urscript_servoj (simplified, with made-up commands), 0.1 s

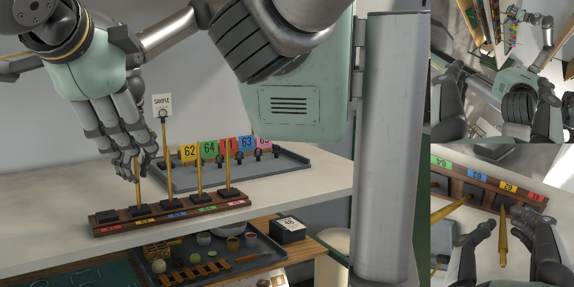R joints 100 33 -116 105 -68 3 96, 501 -169 134, 0 0 -100, 43 90 0, 25, tips 0 -20 145, 23 23 147, 0 23 146, -23 22 146. L joints 55 143 -61 129 -40 85 -132, 206 367 449, 11 -88 -47, 24 -44 87, 126, tips 0 76 145, 23 -74 147, 0 -74 147, -23 -74 147. Torso joints 851. Base. Camera -65 843 527, 31 -91 -27, -95 -31 -3
right: servoj([1.7531, 0.5784, -2.0225, 1.8383, -1.1921, 0.0536, 1.6766])
right: rq_move(204)
right: set_thumb([0.000, -0.020, 0.145])
right: set_index([0.023, 0.023, 0.147])
right: set_middle([0.000, 0.023, 0.146])
right: set_ring([-0.023, 0.022, 0.146])
left: servoj([0.9669, 2.4871, -1.0725, 2.2545, -0.7046, 1.4789, -2.3044])
left: rq_move(0)
left: set_thumb([0.000, 0.076, 0.145])
left: set_index([0.023, -0.074, 0.147])
left: set_middle([0.000, -0.074, 0.147])
left: set_ring([-0.023, -0.074, 0.147])
set_torso([0.851])
set_base([0.000, 0.000, 0.0000])

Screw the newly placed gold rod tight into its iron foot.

right: servoj([1.7997, 0.5633, -2.0830, 1.8473, -1.1434, 0.0779, 1.2322])
right: rq_move(205)
right: set_ring([-0.023, 0.023, 0.146])
left: servoj([0.9692, 2.4885, -1.0681, 2.2531, -0.7056, 1.4831, -2.3003])
set_torso([0.849])
